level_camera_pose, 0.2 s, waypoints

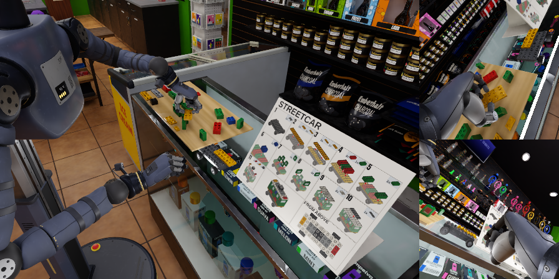R -79 601 696, 77 50 39, 45 -87 22, 0, tips 21 44 80, 17 48 125, 6 43 74, -10 40 66, -22 39 60. L -85 588 1015, 2 100 -1, -100 2 3, 15, tips 17 -25 107, 18 -67 109, 6 -44 69, -10 -41 61, -21 -40 55. Base. Camera 674, 0 58 82, 100 0 0
R480650424577550539545413522000t500500500i500500500m500500500r500500500l500500500 L479647504502600499400502503015t500500500i500500500m500500500r500500500l500500500 B500500500

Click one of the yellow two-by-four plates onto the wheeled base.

Rt500501500i500499499 L484647496502600499401502488011t500499499i501504498
